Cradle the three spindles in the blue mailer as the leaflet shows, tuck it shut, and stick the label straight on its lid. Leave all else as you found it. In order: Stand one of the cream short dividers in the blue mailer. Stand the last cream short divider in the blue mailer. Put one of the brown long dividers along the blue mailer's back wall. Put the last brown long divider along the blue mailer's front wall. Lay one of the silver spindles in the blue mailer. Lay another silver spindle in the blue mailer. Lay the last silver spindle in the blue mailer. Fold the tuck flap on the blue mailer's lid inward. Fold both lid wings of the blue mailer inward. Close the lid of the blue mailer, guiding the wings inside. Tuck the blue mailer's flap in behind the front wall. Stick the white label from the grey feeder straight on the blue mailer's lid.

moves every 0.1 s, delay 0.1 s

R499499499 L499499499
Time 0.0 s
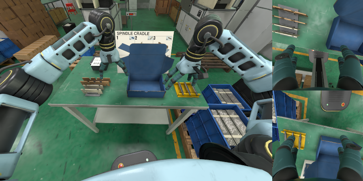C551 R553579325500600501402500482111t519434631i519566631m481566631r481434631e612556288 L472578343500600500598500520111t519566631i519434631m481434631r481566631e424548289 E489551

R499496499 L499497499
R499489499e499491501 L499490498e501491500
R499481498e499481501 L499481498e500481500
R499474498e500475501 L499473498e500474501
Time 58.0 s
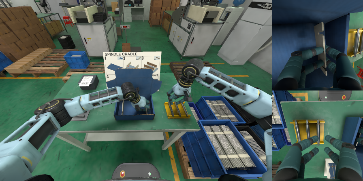C547 R560609330500600501400500500015t519495630i519527631m481527631r481495629e613564276 L515629330541590513591460491000t519517633i519506619m481508618r481521633e422581292 E500547

Lt500504499i500494504m500494504
Lt500504498
Lt500505499i500494504m500494504r500503500
Lt500507500i500498502m500497503r500502499
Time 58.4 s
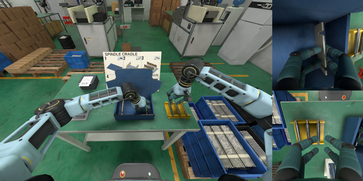C547 R560609330500600501400500500015t519495630i519527631m481527631r481495629e613564276 L515629330541590513591460491004t519521631i519501622m481504621r481525633e422581292 E500547

Lm500498502r500502499
Li500500501m500498502r500502499
Li500500501m500498502r500501499
Li500500501
Li500500501m500498502
Li500499502m500498502
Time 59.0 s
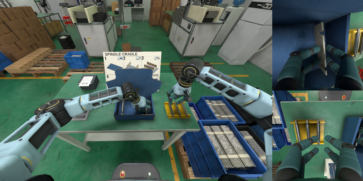C547 R560609330500600501400500500015t519495630i519527631m481527631r481495629e613564276 L515629330541590513591460491012t519527631i519499625m481499626r481527632e422581292 E500547

hold
Li500499502m500498502
Li500498502m500498502
L500497499i500498502m500498502
L499487499r500500499
L499475499i500499501
L497464499500499500500
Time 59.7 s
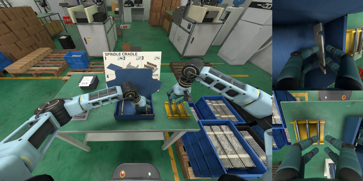C547 R560609330500600501400500500015t519495630i519527631m481527631r481495629e613564276 L515627330541590513591460491015t519527631i519496629m481496629r481527631e422580292 E500547

L495459497500497499500
L484461491500491499500t500499500
L473465486499485498500
L462474484498480498500
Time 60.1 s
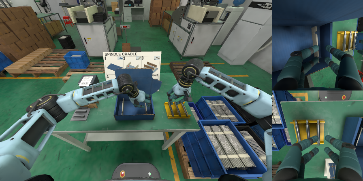C547 R560609330500600501400500500015t519495630i519527631m481527631r481495629e613564276 L511614329541590516591459497015t519527631i519496629m481496629r481527631e419575293 E500547

L456481486498478498500
L450490490498477499500
L446495495498477499500
L444499498497477498500
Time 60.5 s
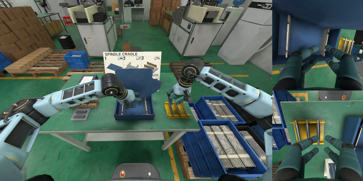C547 R560609330500600501400500500015t519495630i519527631m481527631r481495629e613564276 L496607325538589526587457522014t519527631i519496629m481496629r481527631e406573288 E500547

L442500500497477498500
L442500500498477498500
L442500500498477499500
L442501500498477499500
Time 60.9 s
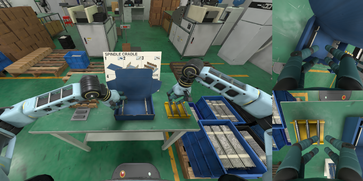C547 R560609330500600501400500500015t519495630i519527631m481527631r481495629e613564276 L476607325533589533577455546014t519527631i519496629m481496629r481527631e392571276 E500547

L443502501498477499500
L443504502498476498500
L445505502498476498500
L445507503498477498500
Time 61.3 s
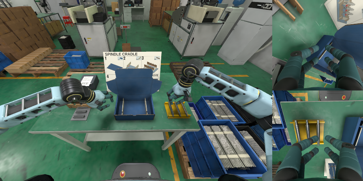C547 R560609331500600501400500500015t519495630i519527631m481527631r481495629e613564276 L453608326523589540556454569014t519527631i519496629m481496629r481527631e380564258 E500547

L447509503498477499500
L448511505498477499500
L448513506498477499500
L449514506498477499500
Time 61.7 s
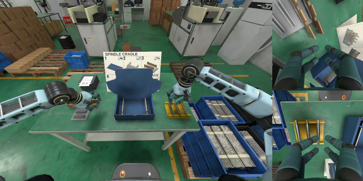C547 R560609331500600501400500500015t519495630i519527631m481527631r481495629e613564276 L437611327515589543537455581014t519527631i519496629m481496629r481527631e377560250 E500547

L450514505498477499500
L452513505499478498500
L455512505499479499500
L462510504499482499500
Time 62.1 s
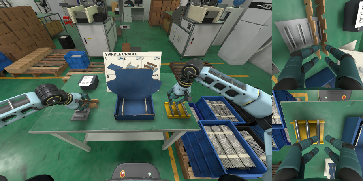C547 R560609331500600501400500500015t519495630i519527631m481527631r481495629e613564276 L419616330505590543512456589014t519527631i519496629m481496629r481527631e375556243 E500547

L472507503499487500500
L484504501500492500500
L493501500
hold
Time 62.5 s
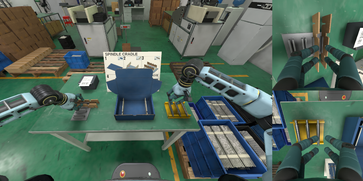C547 R560609331501600501400501500015t519495630i519527631m481527631r481495629e614564276 L410619331500590543498457590014t519527631i519496629m481496629r481527631e375555241 E500547

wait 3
L501499499
L502499499
hold
L502499499
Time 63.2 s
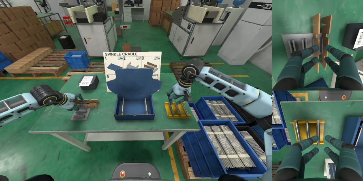C547 R560609331501600501400501500015t519495630i519527631m481527631r481495629e613564276 L410619331499590543498457590014t519527631i519496629m481496629r481527631e375555241 E500547

hold
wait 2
Lt500506500i500506497m500506497r500506500
hold
Lm500506497
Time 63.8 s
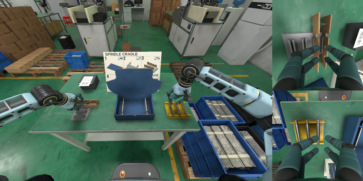C547 R560609331501600501400501500015t519495630i519527631m481527631r481495629e613564276 L410619331499590543498457590015t519529631i519498628m481498628r481530631e375555241 E500547

Li500504497m500504497r500502500
hold
Lm500502498
Li500502498m500502498
Li500502498m500502498
Li500502498m500502498
Li500502498m500502498
Li500502498m500502498
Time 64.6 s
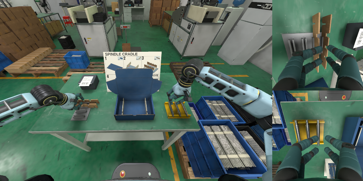C547 R560609331501600501400501500015t519495630i519527631m481527631r481495629e613564276 L410619331499590543498457590010t519532631i519506621m481506621r481532631e375555241 E500547

Li500502498m500502498
hold
L500501499i500501498m500501498
L501509497i500501498m500501498
L501518496500501500500i500501498m500501498
L501523497i500501498m500501498
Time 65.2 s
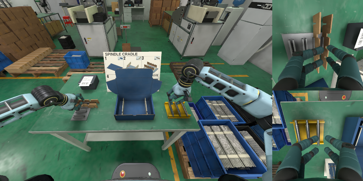C547 R560609331501600501400501500015t519495630i519527631m481527631r481495629e613564276 L410621330499590543498457590009t519532631i519507620m481507619r481532631e375555241 E500547

L501523499i500501498m500501498
L500518500
L500512501
L500506501
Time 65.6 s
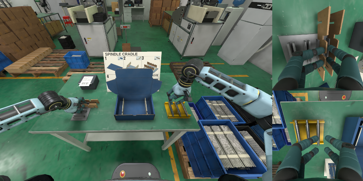C547 R560609331501600501400501500015t519495630i519527631m481527631r481495629e613564276 L410629330499590543499457590008t519532631i519508617m481509617r481532631e375558243 E500547

L501503501
hold
hold
hold
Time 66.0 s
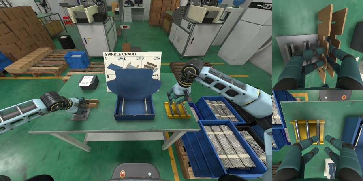C547 R560609331501600501400501500015t519495630i519527631m481527631r481495629e613564276 L410630331499590543499457590007t519532631i519508617m481509617r481532631e375558243 E500547

Lt500491500r500495500
Lt500494501r500497501
Lt500494501
Lt500494501r500497501
Lt500493500r500497501
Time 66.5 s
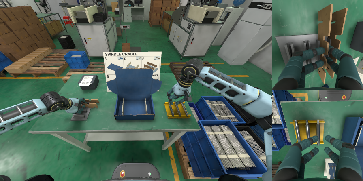C547 R560609331501600501400501500015t519495630i519527631m481527631r481495629e613564276 L410630331499590543499457590001t519526632i519508617m481509617r481530631e375558243 E500547

Lt500492499r500497501
Lt500491499r500496501
Lt500491498i500501499r500496500
Lt500491498i500502499m500501500r500495500
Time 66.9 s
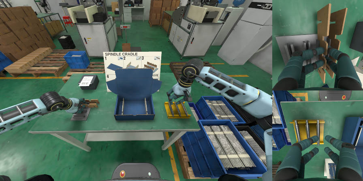C547 R560609331501600501400501500015t519495630i519527631m481527631r481495629e613564276 L410630331499590543499457590000t519520632i519508618m481508617r481526633e375558243 E500547

Lt500490497i500504498r500495499
Lt499489497m500502499r500495500
Lt499489496m500503499r500495500
hold
L500498498
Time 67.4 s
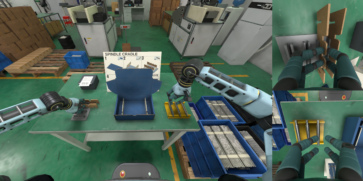C547 R560609331501600501400501500015t519495630i519527631m481527631r481495629e613564276 L410630331499590543499457590000t518518633i519508618m481508618r481521633e375558243 E500547

L500487498t501491498m500500499
L501474499
L506460499t501490497m500501498
L514456499t501488496m500502497
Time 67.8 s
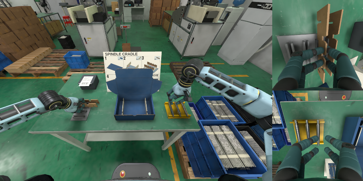C547 R560609330501600501400501500015t519495630i519527631m481527631r481495629e614564276 L410626331500590543499457590000t519518633i519507618m481507618r481520633e375557242 E500547

L531464499i500503498m500504497r500498500
L549475499t500488496
L561484499e510519538
L565487499
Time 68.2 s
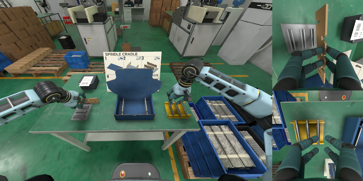C547 R560609331501600501400501500015t519495630i519527631m481527631r481495629e613564276 L419613331499590543499457590000t519517633i519506619m481508617r481520633e375558246 E500547

L566489499
L567491499
L568493500500501500500
L569495502
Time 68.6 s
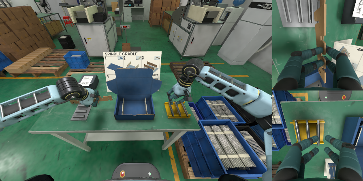C547 R560608331501600501400501500015t519495630i519527631m481527631r481495629e613564276 L442609331499590543499457590000t519516633i519505619m481508617r481520633e382565262 E500547

L568499505
L567501508
L566504508
L565504509
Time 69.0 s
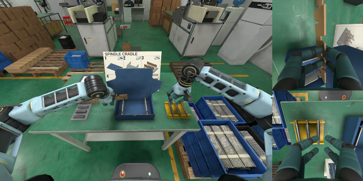C547 R560608331501600501400501500015t519495630i519527631m481527631r481495629e613564276 L466608333499591543499457591000t519516632i519505619m481508617r481520633e397573281 E500547

L563504508
L559504508
L549503506
L537503505
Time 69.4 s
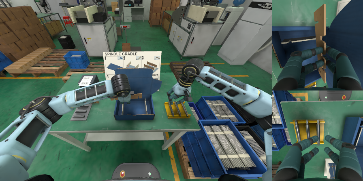C547 R560608330501600501400501500015t519495630i519527631m481527631r481495629e613564276 L489610336499591542500458591000t519516633i519505619m481508617r481521633e417576292 E500547

L521502503
L508501501
hold
hold
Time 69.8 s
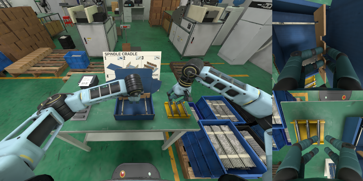C547 R560608330500600501400500500015t519495630i519527631m481527631r481495629e613564276 L499611337499590543500457590000t519516632i519505619m481508617r481521633e426576295 E500547

hold
hold
hold
L498500499
hold
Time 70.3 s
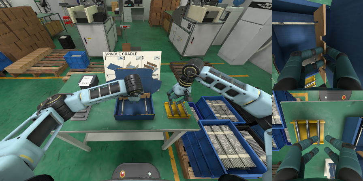C547 R560608330500600501400500500015t519495630i519527631m481527631r481495629e613564276 L499611337499590543500457590000t519516632i519505619m481508617r481521633e426576295 E500547

hold
L498499500
hold
L499499499
